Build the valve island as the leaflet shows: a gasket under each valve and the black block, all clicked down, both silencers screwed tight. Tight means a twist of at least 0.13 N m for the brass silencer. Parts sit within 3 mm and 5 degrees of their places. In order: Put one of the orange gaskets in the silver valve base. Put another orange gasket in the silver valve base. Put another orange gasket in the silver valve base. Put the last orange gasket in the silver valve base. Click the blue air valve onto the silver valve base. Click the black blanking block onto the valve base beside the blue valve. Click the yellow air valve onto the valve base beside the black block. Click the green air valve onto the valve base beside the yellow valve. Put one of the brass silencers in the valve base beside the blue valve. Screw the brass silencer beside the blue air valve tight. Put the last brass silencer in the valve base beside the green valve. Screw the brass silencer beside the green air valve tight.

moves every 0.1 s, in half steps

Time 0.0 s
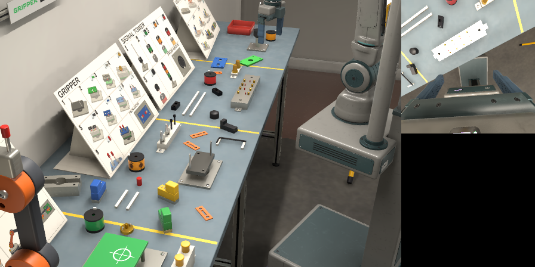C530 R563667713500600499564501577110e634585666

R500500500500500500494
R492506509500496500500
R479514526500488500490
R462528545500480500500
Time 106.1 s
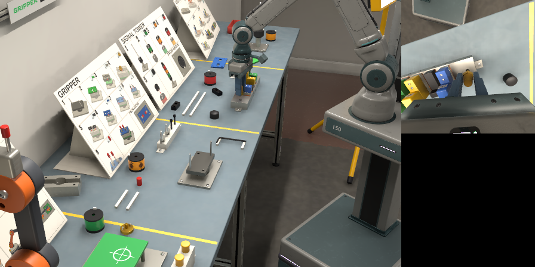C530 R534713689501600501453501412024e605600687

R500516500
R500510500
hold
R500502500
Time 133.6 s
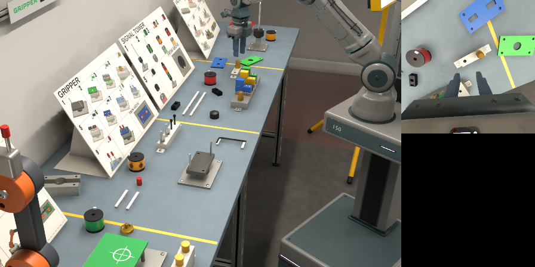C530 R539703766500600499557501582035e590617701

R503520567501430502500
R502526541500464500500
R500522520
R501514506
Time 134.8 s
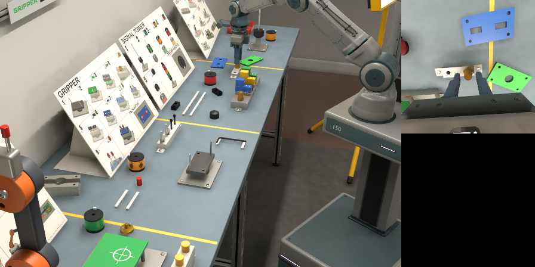C530 R539718777500600499528501596035e587626711

R500534500
R500516500
hold
hold
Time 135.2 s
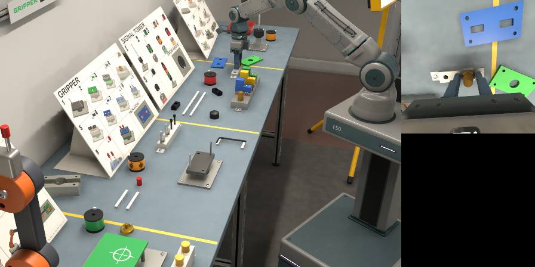C530 R539722776500600499529501596035e586628711

R500500500500500500465
hold
hold
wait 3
R500478500
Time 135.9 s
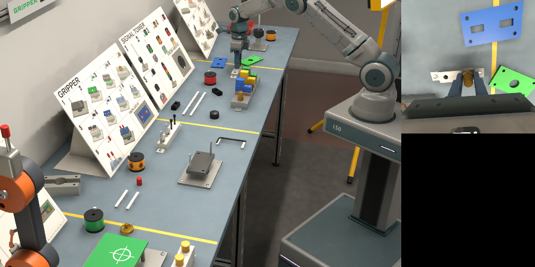C530 R539722777500600499529501596024e586628711

R501456497500496500500
R505438491501476502500
R508434483500454500500
R511444477500426500500
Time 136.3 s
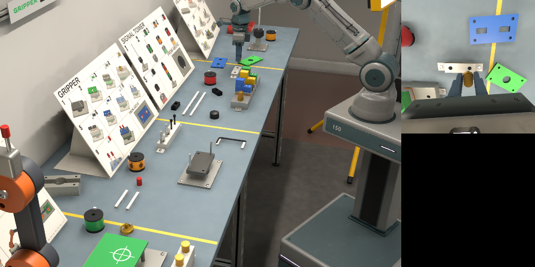C530 R539712775500600499513501599024e590622709

R510460469500402500500
R513474461500390500500
R515482456500390500500
R519490447500390500500
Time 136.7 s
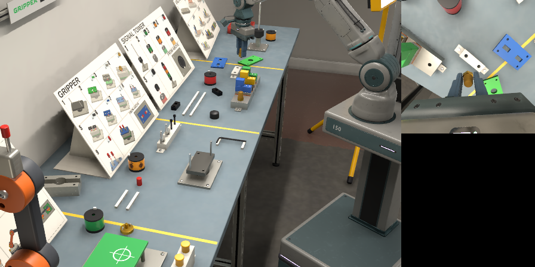C530 R541706769500600499452501588024e598614707

R521496442500390500500
R521498437500388500500
R520500440500388500500
R519500441500390500500
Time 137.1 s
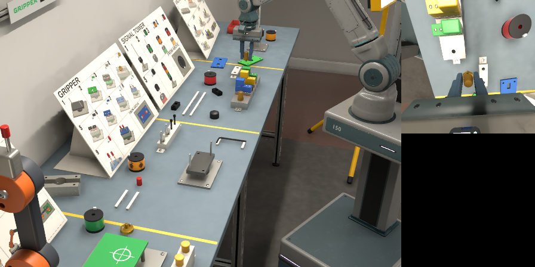C530 R545705755500600500402500518024e606606704

R518504445499392498500
R517510450499396498500
R513518461500408500500
R511530471498444501500
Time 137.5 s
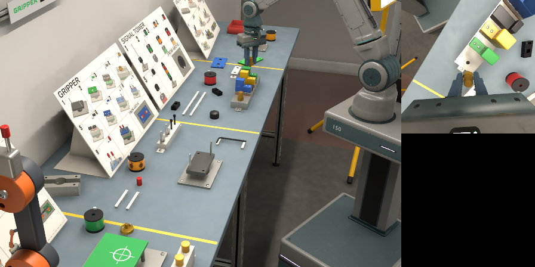C530 R548707744501600501415501448024e612602703

R508538479498478501500
R506536489
R502524495
R501514497
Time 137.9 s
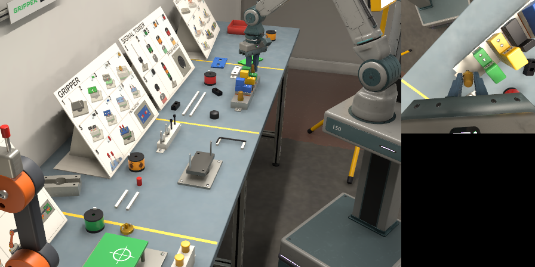C530 R550714741501600500420500440024e611603704

R500510500
hold
hold
hold
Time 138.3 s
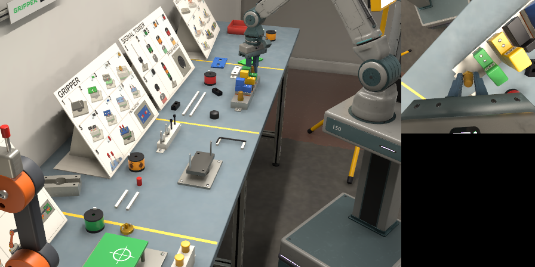C530 R550715741501600500420500440024e610604705

R502504499
R503508501
R501510502
R501508502502502499500
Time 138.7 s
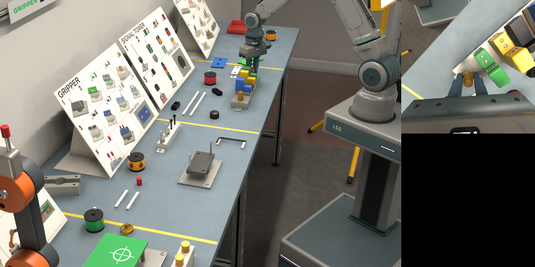C530 R550716742501600500420500440024e610604705

R500506500502516499500
R502506499500538500500
R500504500500574500500
R500504500500604500500
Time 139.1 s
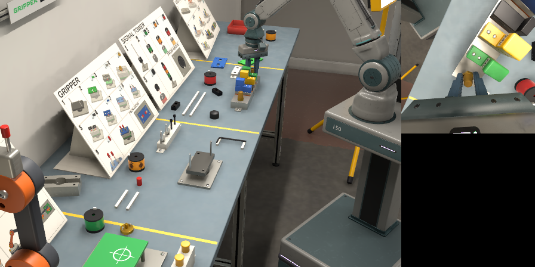C530 R550717742501600500404501473024e608604703

R500504500500620500500
R500504500500624500500
R502504499500624500500
R502504499500626500500
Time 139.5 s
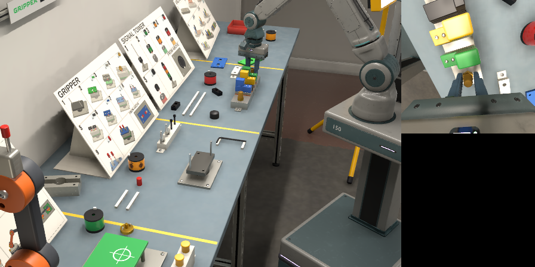C530 R550717742501600500411501546024e604604698

R502504499500626500500
R502504499500624500500
R502504499500624500500
R502504499500626500500
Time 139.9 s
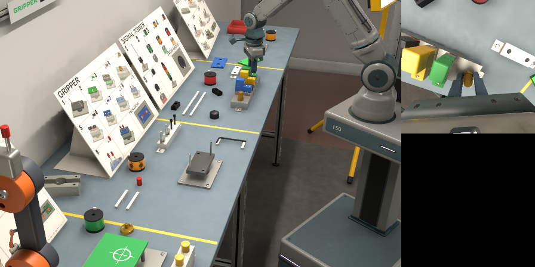C530 R551717743500600499490501599024e600605692

R503504501499626498500
R503504501499626498500
R503504501500624500500e470516463
R503504501500624500500
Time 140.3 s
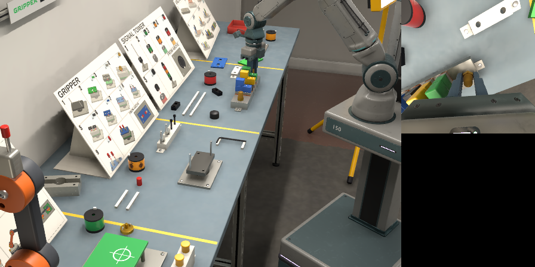C530 R551717742499600500570501572024e595607685

R503504501500626500500
R503504501500626500500
R503504501499626498500
R503504501500626500500
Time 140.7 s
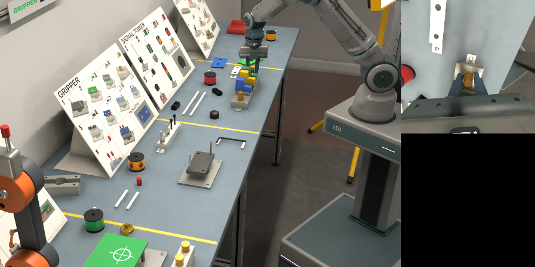C530 R551717741499600500600501491024e589611678

R503504501500626500500
R503504501500624500500
R503504501500624500500
R503504501500626500500
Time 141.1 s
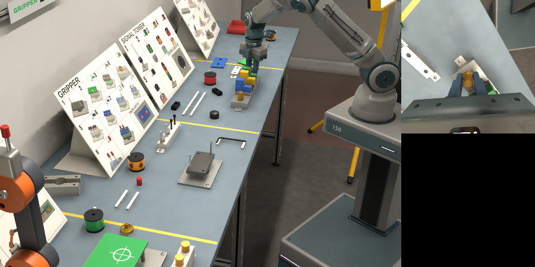C530 R551717741499600500566501425024e583615672

R504504500499626498500
R504504500499626498500
R504504500501624497500e464542466
R503504501501624497500
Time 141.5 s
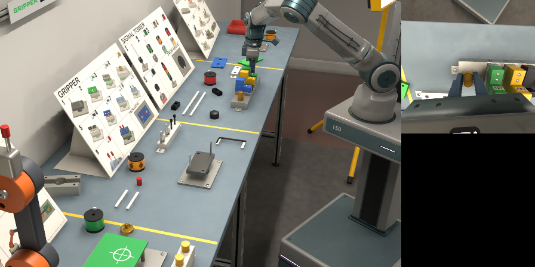C530 R550717741500600501474501404024e577622666

R503504501499626498500
R503504501500618500500
R503504501500576500500
R503504501499532498500
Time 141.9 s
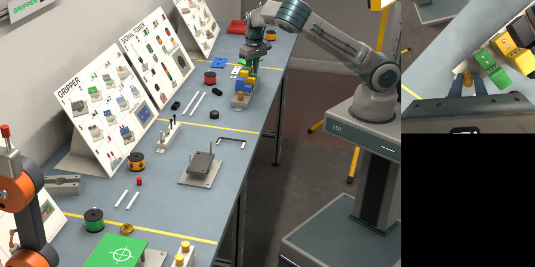C530 R550717742500600501420501440024e573629662

hold
hold
R503504501500500500514
R503504501500500500510
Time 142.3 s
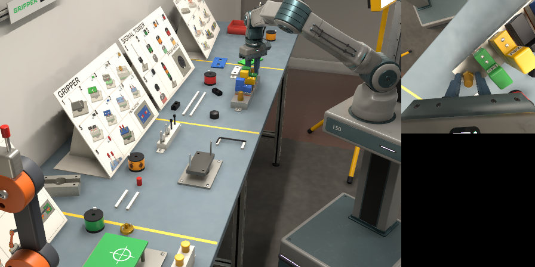C530 R550718742500600500419501441038e572629662

hold
hold
R499498498500492500500
R500494500500450500500
